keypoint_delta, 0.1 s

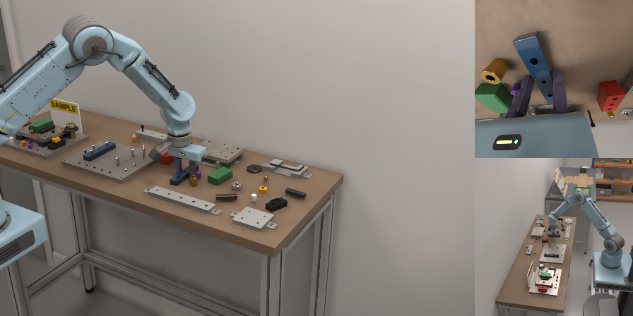R -165 729 1425, 0 100 0, -87 0 48, 34. Base. Camera 743, 0 43 90, 100 0 0

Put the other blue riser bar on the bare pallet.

R501500499504501499496501503
